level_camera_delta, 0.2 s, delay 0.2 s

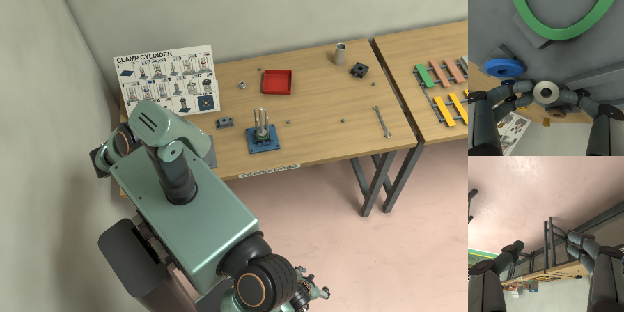R 136 1371 390, 33 85 42, -79 0 61, 70, tips 0 -44 145, 12 43 147, -12 43 147. L -400 1455 975, -34 87 35, -51 14 -85, 37, tips 0 28 130, 12 -27 131, -12 -26 131. Base. Camera 2317, -7 84 54, 100 9 0

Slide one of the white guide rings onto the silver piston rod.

R500500500500500500499t500501500i500500500m500500500 L501499499500500500483t500490496i500509497m500508497 B500500500
